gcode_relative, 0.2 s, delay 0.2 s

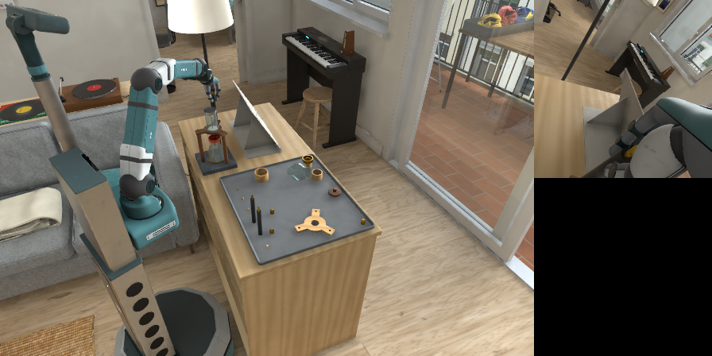R 618 336 318, 2 5 -100, 89 45 4, 7, tips 15 33 124, 21 56 126, 3 55 125. Base. Camera -251 -1056 1094, 51 60 -62, 74 -67 -4

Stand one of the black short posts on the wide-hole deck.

G91 G1 X-0.4 Y0.6 Z-3.6 A0.0 B0.0 C0.0 S0.0
M100 (index) 0.2 -1.5 -0.8
